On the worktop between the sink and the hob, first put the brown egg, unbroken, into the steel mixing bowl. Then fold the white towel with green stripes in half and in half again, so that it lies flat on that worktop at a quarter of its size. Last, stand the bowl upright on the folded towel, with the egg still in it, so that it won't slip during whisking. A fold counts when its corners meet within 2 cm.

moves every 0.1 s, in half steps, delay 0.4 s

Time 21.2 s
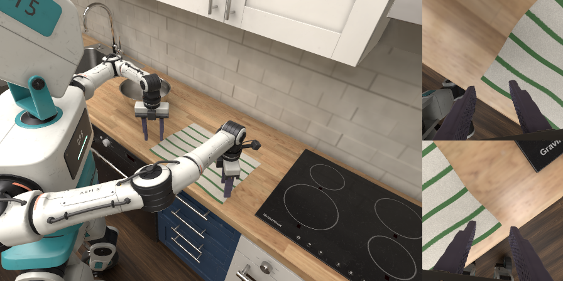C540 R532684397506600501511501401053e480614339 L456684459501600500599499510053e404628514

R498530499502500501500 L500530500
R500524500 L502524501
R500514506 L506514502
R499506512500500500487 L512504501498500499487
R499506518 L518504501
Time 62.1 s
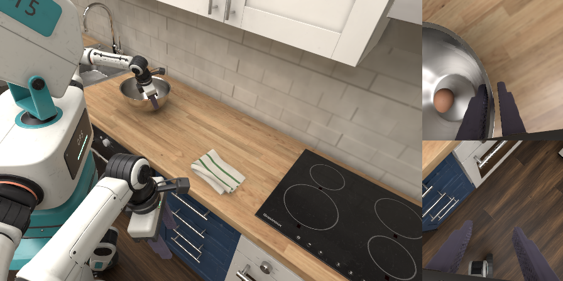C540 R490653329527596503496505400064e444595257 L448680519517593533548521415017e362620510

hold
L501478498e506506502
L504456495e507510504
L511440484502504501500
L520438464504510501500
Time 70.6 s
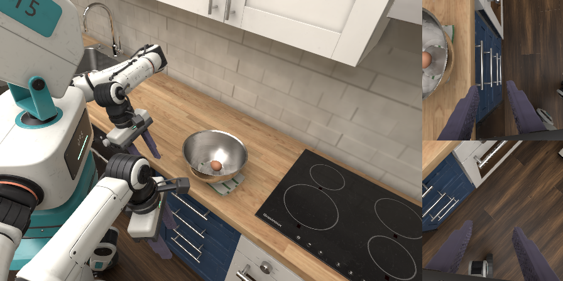C540 R490653329527596503496505400064e444595257 L467654395537593502450521416045e457596467

done
